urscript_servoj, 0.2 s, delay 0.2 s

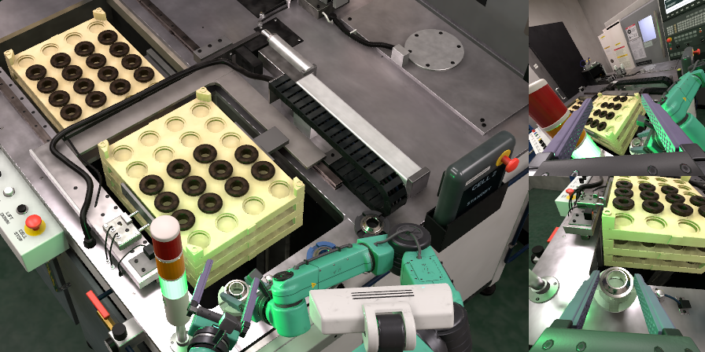R joints 65 35 -75 122 -160 91 77, 486 -30 78, 80 0 -60, 0 -100 0, 55. L joints 25 46 14 141 -94 65 -14, 371 61 372, 63 -77 -12, -76 -58 -31, 80. Torso joints 781. Camera -296 513 1686, 49 -38 -79, -62 -79 0
servoj([1.1397, 0.6102, -1.3134, 2.1307, -2.7925, 1.5831, 1.3525]) # right
rq_move(79) # right
servoj([0.4417, 0.8057, 0.2442, 2.4529, -1.6324, 1.1349, -0.2397]) # left
rq_move(0) # left
set_torso([0.781])

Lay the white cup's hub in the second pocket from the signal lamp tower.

servoj([1.1689, 0.6293, -1.2752, 2.1140, -2.7421, 1.5684, 1.3126]) # right
rq_move(118) # right
servoj([0.4424, 0.8061, 0.2430, 2.4532, -1.6331, 1.1349, -0.2387]) # left
